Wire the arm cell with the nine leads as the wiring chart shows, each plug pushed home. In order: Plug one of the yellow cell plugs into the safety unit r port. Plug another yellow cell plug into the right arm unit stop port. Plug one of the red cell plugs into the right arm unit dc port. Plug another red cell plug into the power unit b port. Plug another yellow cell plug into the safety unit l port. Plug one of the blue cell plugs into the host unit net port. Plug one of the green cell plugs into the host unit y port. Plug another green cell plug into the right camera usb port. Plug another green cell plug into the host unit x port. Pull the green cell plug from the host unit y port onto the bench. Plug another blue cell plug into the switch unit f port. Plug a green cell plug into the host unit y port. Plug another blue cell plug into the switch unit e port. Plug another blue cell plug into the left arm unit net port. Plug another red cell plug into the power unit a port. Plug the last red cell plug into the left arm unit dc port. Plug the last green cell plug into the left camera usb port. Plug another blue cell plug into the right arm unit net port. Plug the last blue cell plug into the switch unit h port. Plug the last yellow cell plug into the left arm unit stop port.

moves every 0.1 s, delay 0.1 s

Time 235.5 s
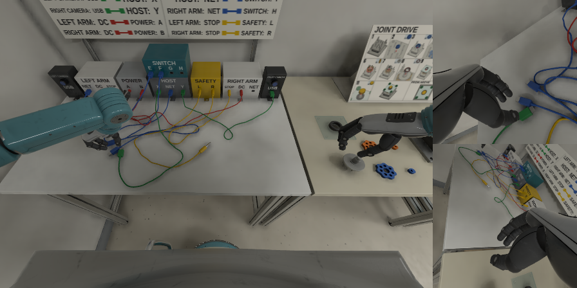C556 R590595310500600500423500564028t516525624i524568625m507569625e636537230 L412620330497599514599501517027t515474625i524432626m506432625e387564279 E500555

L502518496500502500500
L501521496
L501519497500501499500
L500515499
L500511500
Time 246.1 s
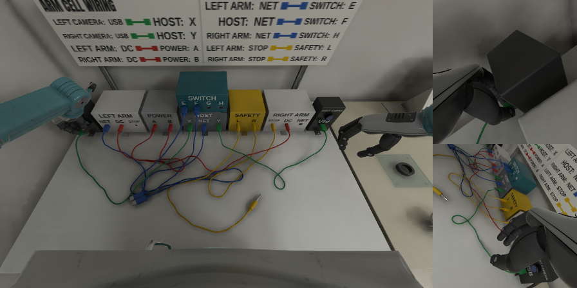C556 R590595310500600500423500564028t516525624i524568625m507569625e636537231 L373626352498600509600501504010t512466624i523441625m507440624e385560279 E500555

hold
L502500500
L502500496
L501500493
L500500491
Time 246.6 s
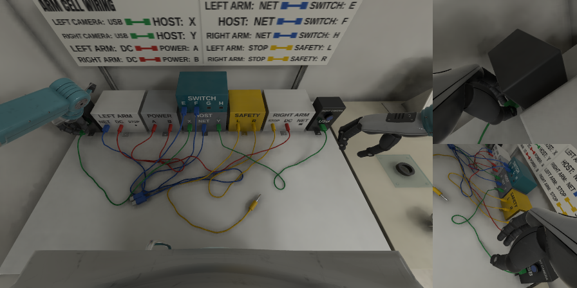C556 R590595310500600500423500564028t516525624i524568625m507569625e636537230 L374626350499599510600501504011t515467624i523441626m507440624e384560277 E500555

hold
L500500498
hold
hold
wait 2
L499500503497500500500
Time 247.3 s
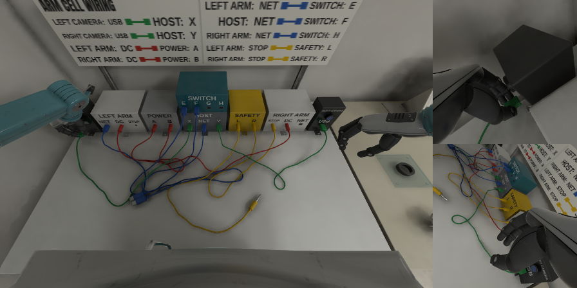C556 R590595310500600500423500564028t516525624i524568625m507569625e636537230 L374626348499599510600501504011t515467624i523441626m507440624e383560275 E500555

L499500506495499499500
L500500507496499499500
L500499506
L500499506
L499500506
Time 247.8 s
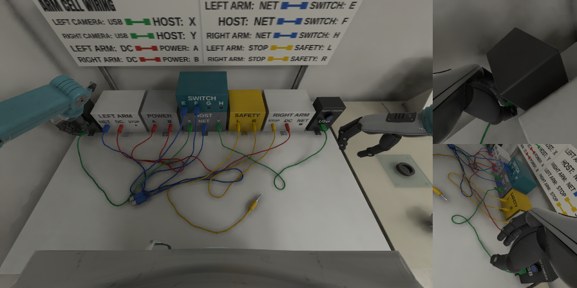C556 R590595310500600500423500564028t516525624i524568625m507569625e636537230 L373625351500600505600500505011t515467624i523441626m507440624e386560280 E500555

L500500505
hold
hold
L501501500
L501501496
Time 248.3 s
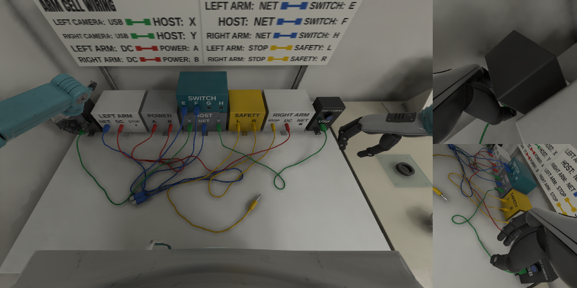C556 R590595310500600500423500564028t516525624i524568625m507569625e636537231 L373625352499600505600500505011t514466624i523441626m507440624e386560280 E500555

L500501493e493496494
L500500490
hold
L500500497
hold
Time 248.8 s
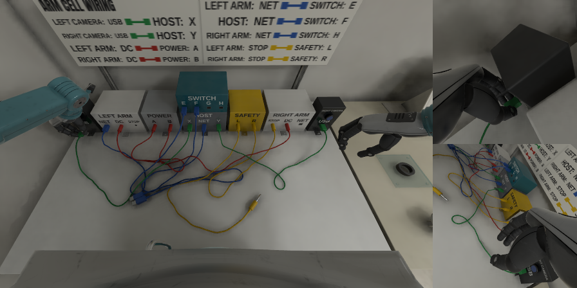C556 R590595310500600500423500564028t516525624i524568625m507569625e636537230 L373625348499600505600500504011t516467624i523441626m507440624e384559278 E500555

hold
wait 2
L501500503501501501500
L502500506
L501500507501501501500
L500500507
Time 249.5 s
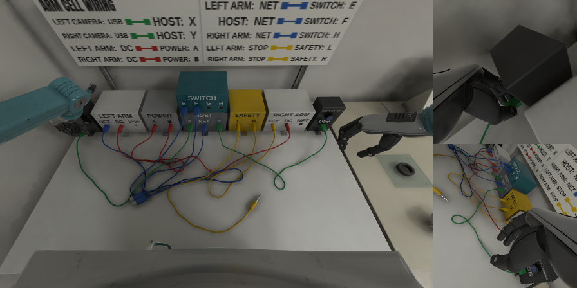C556 R590595310500600500423500564028t516525624i524568625m507569625e636537230 L374626349499600506600501504011t516467624i523441626m507440624e384559278 E500555

L500500507
L500500506
L501500506
L501500505
hold
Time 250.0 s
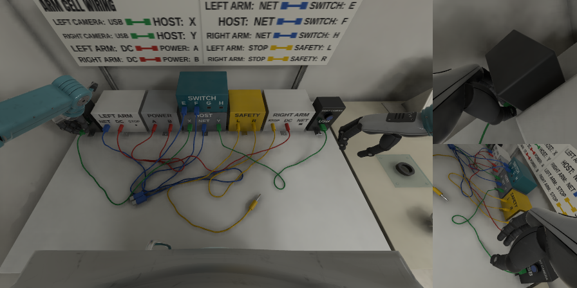C555 R590595310500600500423500564028t516525624i524568625m507569625e636537231 L373626352498600506600502504011t514466624i523441626m507440624e386560280 E500555

hold
L503500505501500506500
L504500505501500513500
L505501505501501515500
L504501505501501513500
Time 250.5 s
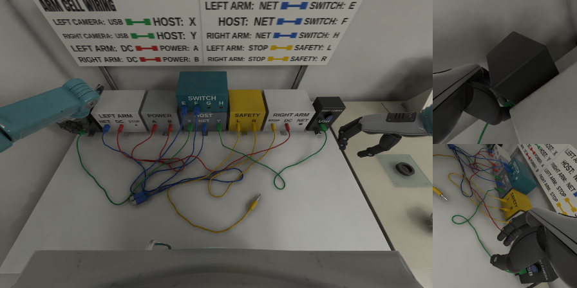C555 R590595310500600500423500564028t516525624i524568625m507569625e636537231 L374625352486599506599514504011t514466624i523441626m507440624e388561282 E500555

L502500505501500502500t508476491
L499500505501500490500
L497500504501501483500
L497500504501501481500
L497500505501500482500
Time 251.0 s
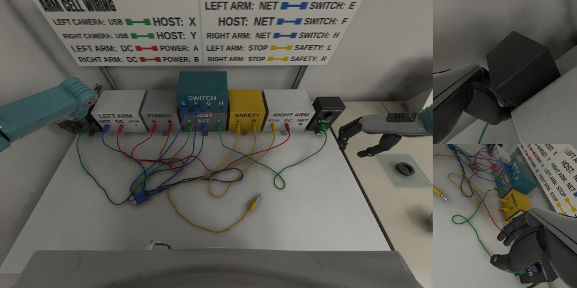C555 R590595310500600500423500564028t516525624i524568625m507569625e636537231 L374625352495600506600505504011t514467624i523441626m507440624e387561281 E500555

L497501505501500483500
L498501505501501486500
L499501505501501490500
L501500505501500499500e500496501
L503500505501500508500
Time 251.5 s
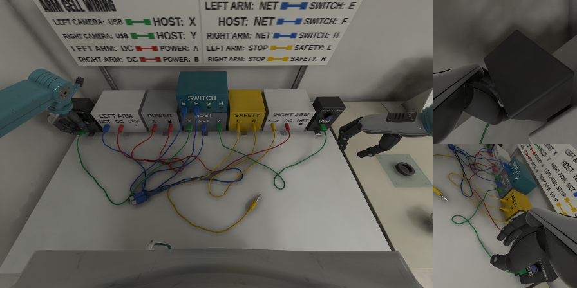C555 R590595310500600500423500564028t516525624i524568625m507569625e636537231 L373625352518598506598481504011t514467624i523441626m507440624e384559278 E500555

L505500505501501514500t508475490
L505500505501501515500
L504500504501500510500
L502501504
hold
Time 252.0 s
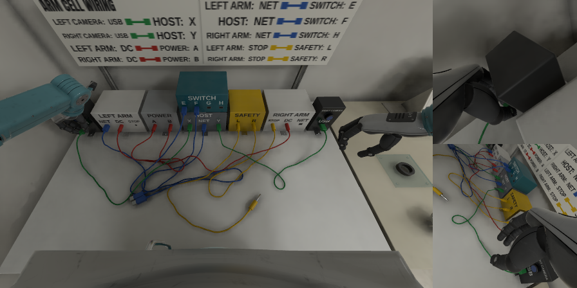C556 R590594310500600500423500564028t516525624i524568625m507569625e636537231 L373625352498600506600501504011t514466624i523441626m507440624e386559280 E500555

hold
L501500501
L501500497
L501500493
L500500491
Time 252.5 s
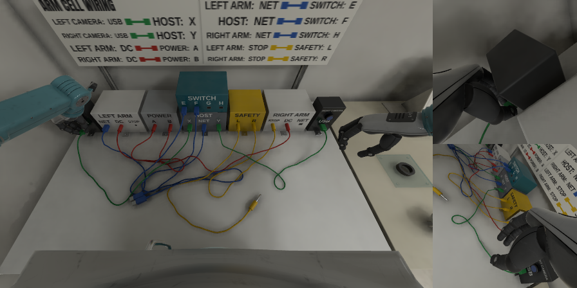C556 R590595310500600500423500564028t516525624i524568625m507569625e636537230 L374625350498600507600501504011t517466624i523440626m507440624e385559279 E500555

L500500493
hold
hold
hold
L501500500505507500500t503476491i498515494
L502500500508512499500
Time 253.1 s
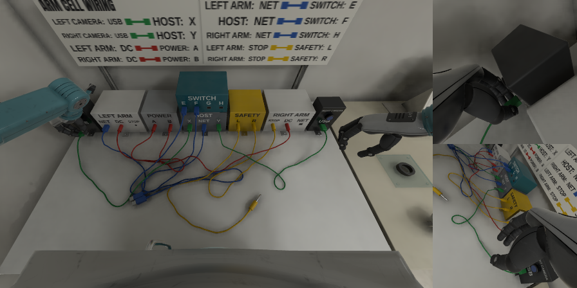C556 R590595310500600500423500564028t516525624i524568625m507569625e636537230 L374625348498600507600501504011t518466624i523440626m507441624e384559277 E500555

L501500501506509499500
L501500504
L501500506
L501500506
L500500506
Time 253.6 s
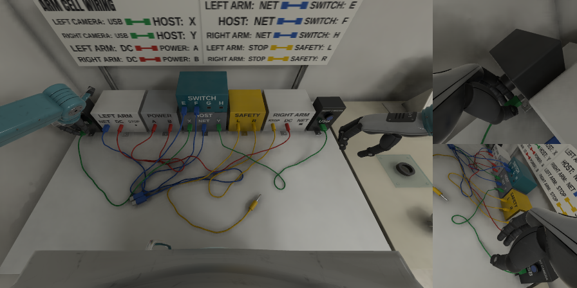C556 R590595310500600500423500564028t516525624i524568625m507569625e636537230 L375625350501599515600501492011t517467624i524440626m507441624e380559273 E500555

L500500507
hold
hold
hold
L502499500
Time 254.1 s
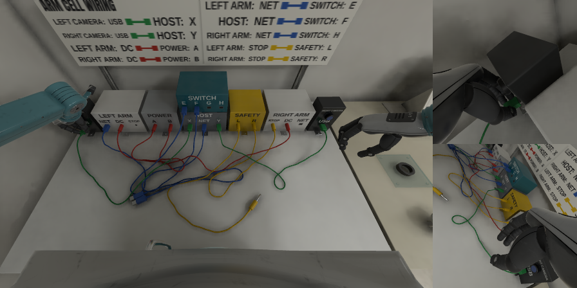C556 R590594310500600500423500564028t516525624i524568625m507569625e636537231 L374625352500599514600501493011t514467624i524441625m507440624e381559274 E500555

L502499496
L501500493
L500501491
L500500493
hold
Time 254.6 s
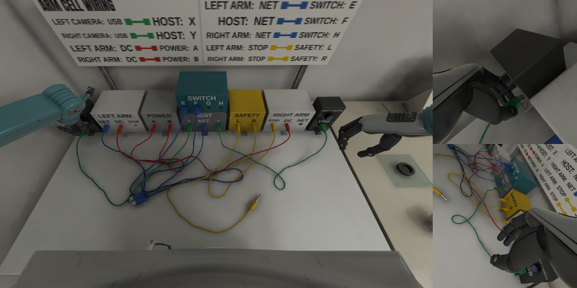C556 R590595310500600500423500564028t516525624i524568625m507569625e636537230 L375625349500599515600501492011t516467625i524441625m507440624e379559272 E500555

hold
hold
L496501501501497501500
L494501502502494502500
L495501503
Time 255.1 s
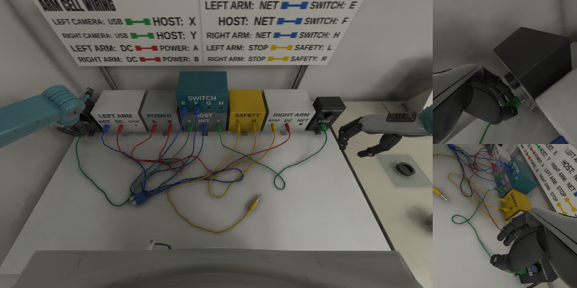C556 R590594310500600500423500564028t516525624i524568625m507569625e636537230 L373625348499599516600502495011t516467625i524441625m507440624e379559272 E500555

L498501504
L500500505
L501499506
L500499507
L500500507
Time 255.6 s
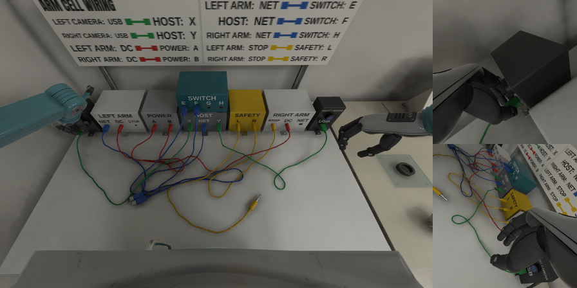C556 R590595310500600500423500564028t516525624i524568625m507569625e636537230 L372626351498599516600503498011t515467625i524441625m507440624e381560274 E500555

L501500506501500500500
hold
hold
L501500501
L501499497e496495496
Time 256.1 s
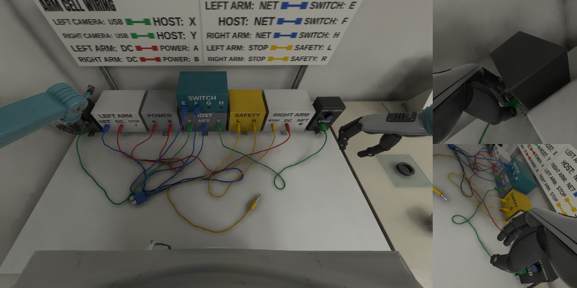C555 R590594310500600500423500564028t516525624i524568625m507569625e636537231 L373626351498599516600503498011t515467624i524441625m507440624e382560275 E500555

L500500494
L500500491
L500501492
hold
L500500500
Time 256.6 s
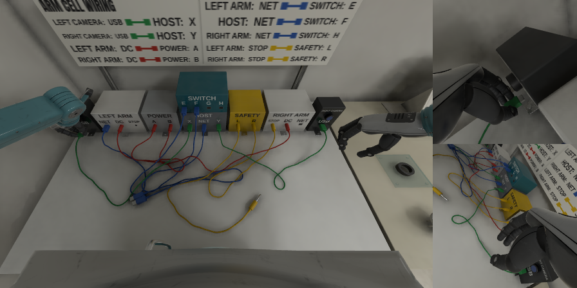C556 R590595310500600500423500564028t516525624i524568625m507569625e636537230 L373626348498599517600503498011t516467625i524441625m507440624e380559272 E500555

hold
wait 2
L501500502
L502500504t504475490i497513495m499508497
L502500505
L501500505
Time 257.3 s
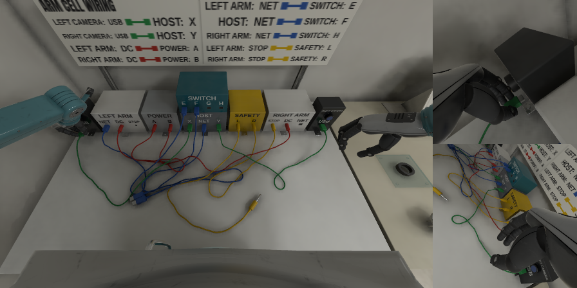C556 R590595310500600500423500564028t516525624i524568625m507569625e636537230 L373626349498599517600503498011t516467624i524441625m506440625e380559273 E500555

hold
hold
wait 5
L499500501
L499500503
L500499505
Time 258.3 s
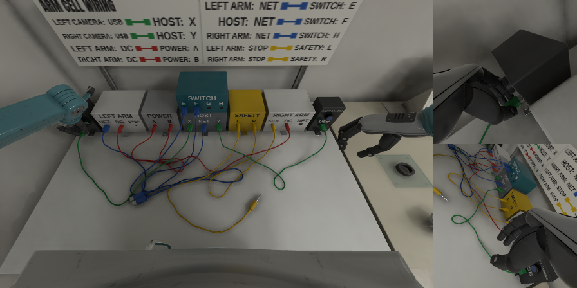C556 R590595310500600500423500564028t516525624i524568625m507569625e636537230 L373626350498599517600503498011t516467624i524440625m506440625e381559274 E500555

L500500505
L501500505
hold
hold
L501500499
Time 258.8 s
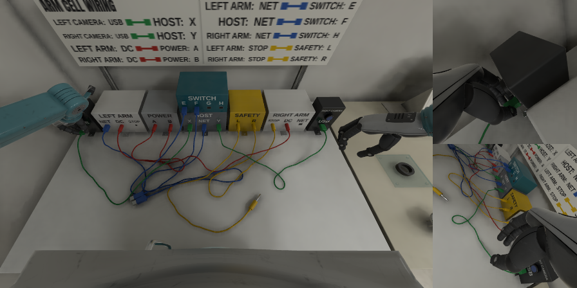C556 R590595310500600500423500564028t516525624i524568625m507569625e636537231 L373626351498599516600503498011t515466624i523441625m506440625e382560275 E500555

L501500496
L501499496
L500498497
L500498498
hold
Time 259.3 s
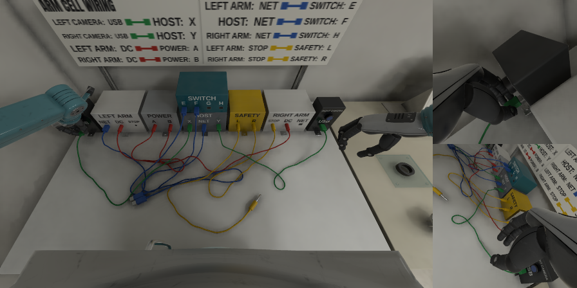C556 R590595310500600500423500564028t516525624i524568625m507569625e636537230 L373625350498599517600503498011t516467624i524440625m506440625e381559273 E500555

hold
Lt503476491
hold
L501500500
L503500501
L502500502
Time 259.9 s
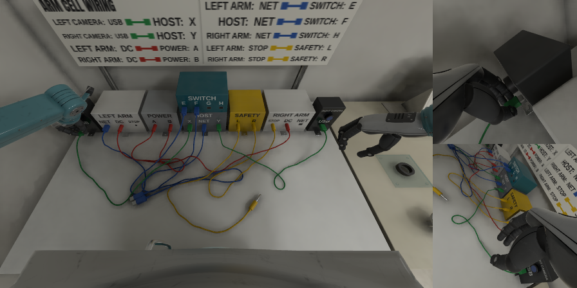C556 R590595310500600500423500564028t516525624i524568625m507569625e636537230 L373625349498599517600503498011t516467624i524440625m506440625e380559273 E500555

L501500503
L500500503
L500500504
L500500504
L500499505
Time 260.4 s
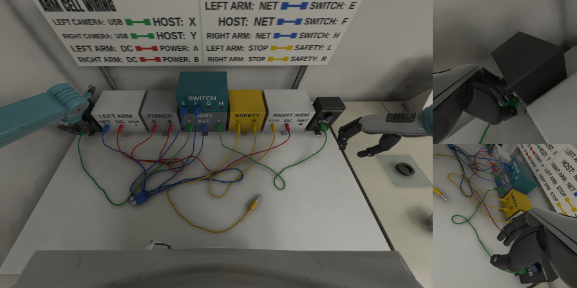C556 R590595310500600500423500564028t516525624i524568625m507569625e636537230 L374625351498599517600503498011t515467624i524440625m506440625e381559274 E500555

L501499504
hold
hold
L502500506501499500500t505469486i497517493m499512494
L503500509501498500500t506467485i497518493m499513494
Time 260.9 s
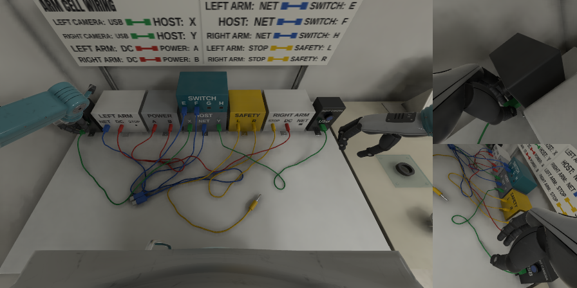C556 R590595310500600500423500564028t516525624i524568625m507569625e636537230 L374625352498599516600503498011t515466624i523440625m506440625e382560275 E500555

L504500512501497499500
L504500512501498499500
L503500510501499500500
L503499508501500500500
hold
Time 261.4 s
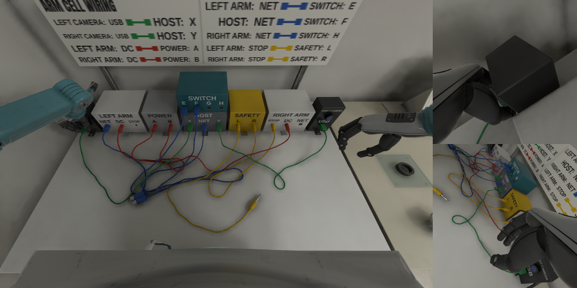C555 R590595310500600500423500564028t516525624i524568625m507569625e636537231 L374626354497599516600503503011t513466624i523441625m505440625e385561279 E500555

hold
L502499501
L501500495
L501500495
Lt505475490i498514494m500511495
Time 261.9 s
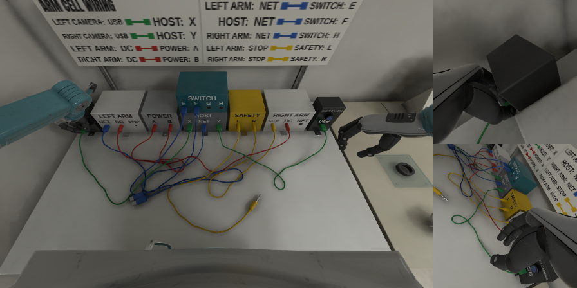C556 R590595310500600500423500564028t516525624i524568625m507569625e636537230 L374626353497599517600502503011t515466624i523440626m506440625e384560277 E500555

L500499499t501491497i499505498m500504498
L500498500t498501500i499500500m500499500
L500489496t498501500i499499500m499499500
L500479490500501500500t499502500i500499500m499498500
L500474480499508500500t500502500i500498500m500498500
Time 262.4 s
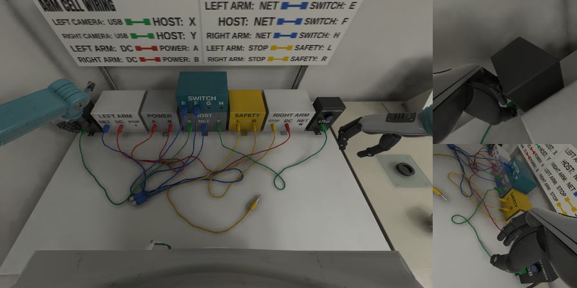C556 R590595310500600500423500564028t516525624i524568625m507569625e636537230 L374623352497599517600502502014t514467624i523439626m506438625e383560276 E500555

L500476473499515500500t500508500i500493500m500492500e473479467
L499482468498523500500t501507500m501494500
L500488468498528500500t501505500i500495500m501496500
L501492469497531500500i501498500
L502494471497531500500
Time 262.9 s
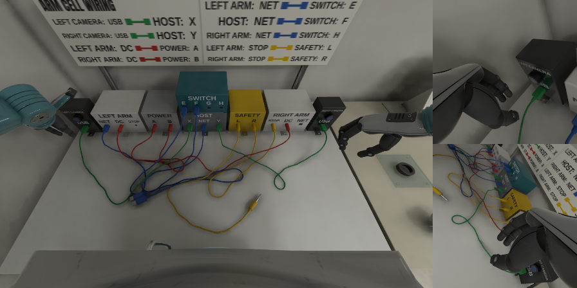C556 R590595310500600500423500564028t516525624i524568625m507569625e636537230 L374612335503599514592503460028t515475624i523432626m506432625e368548253 E500555

L505494473498531500500
L509494476498531500500
L511493478498531501500
L513493480498531501500
L515493482498531501500
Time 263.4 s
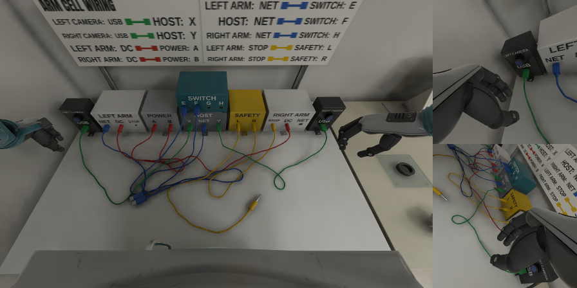C556 R590595310500600500423500564028t516525624i524568625m507569625e636537230 L378609323507599508560502420028t515475624i524432626m507432625e364539236 E500555

L516492484499531501500
L517492486499531501500
L518491487499531501500
L519491488499530502500
L520491488500530502500e501496491
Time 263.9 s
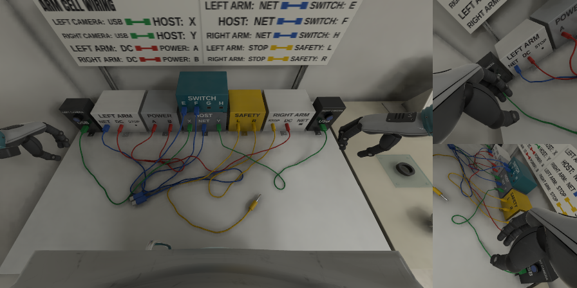C556 R590595310500600500423500564028t516525624i524568625m507569625e636537230 L388604315506600502507501400028t515475624i524432626m507432625e365532226 E500555

L522492488500531502500
L523491488500532502500
L524491486500531502500
L525490485500531502500
L524490486500528501500
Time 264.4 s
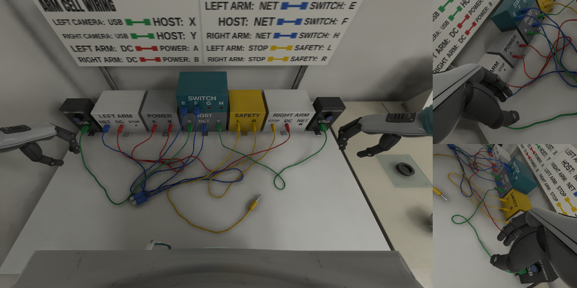C556 R590595310500600500423500564028t516525624i524568625m507569625e636537230 L401599307502600500447501415028t515475624i524432626m507432625e365530223 E500555

L523490487500525501500
L520492488501519501500
L516493490501514501500
L509496494500508500500
hold
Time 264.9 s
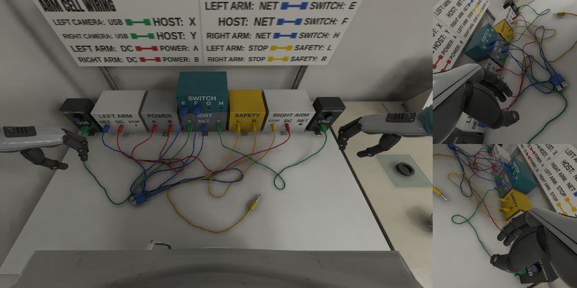C556 R590595310500600500423500564028t516525624i524568625m507569625e636537230 L410595302500600501424501435028t515475624i524432626m507432625e365530223 E500555

hold
hold
B499500501
B494500509
B486502524
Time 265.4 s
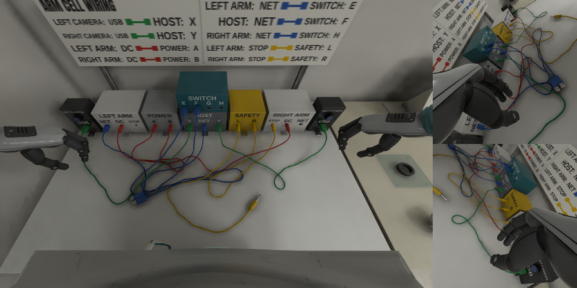C556 R590595310500600500423500564028t516525624i524568625m507569625e636537230 L410595301501600500423501436028t515475624i524432626m507432625e365530224 E500555

B477503541
B469503554
B464503562
B462504565
B463503563
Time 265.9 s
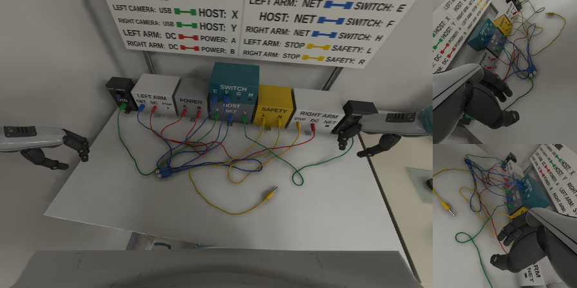C556 R590595310500600500423500564028t516525624i524568625m507569625e637537229 L410595302501600500423501436028t515475624i524432626m507432625e366530229 E500555

B468503555
B475503543
B484502528
B494500512
hold
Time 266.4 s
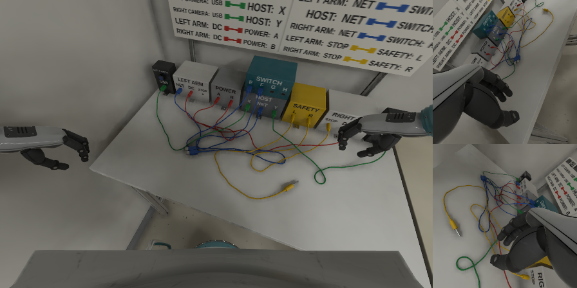C555 R590595310500600500423500564028t516525624i524568625m507569625e636537231 L410595302501600501423501436028t515475624i524432626m507432625e365530225 E500555

hold
hold
hold
hold
hold
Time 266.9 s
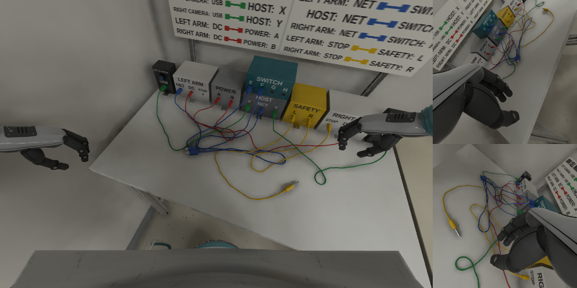C556 R590595310500600500423500564028t516525624i524568625m507569625e636537231 L410595302501600500423501436028t515475624i524432626m507432625e365530223 E500555

R489502503500501500500 L501501500500501500500
R475504505500503500500 L502501498500502500500
R463507508499506501500 L503502498500502500500
R454509510499508501500 L503503498500503500500
R446510512499510501500 L504503498500504500500
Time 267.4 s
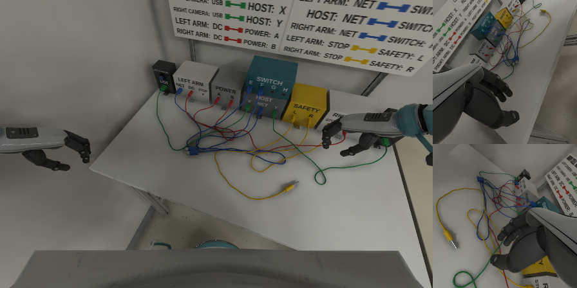C556 R578597312499600499427500569028t516525624i524568625m507569625e636539236 L411596301500600500422501438028t515475624i524432626m507432625e365531223 E500555

R441511513499512501500 L504503498500504500500
R439511513499513502500 L504503498500504500500
R439511512499514502500e476518557 L503503498500505500500
R439510512499515502500e469519558 L503502498500505500500
R439510513500516502500e460522557 L503502498500504500500
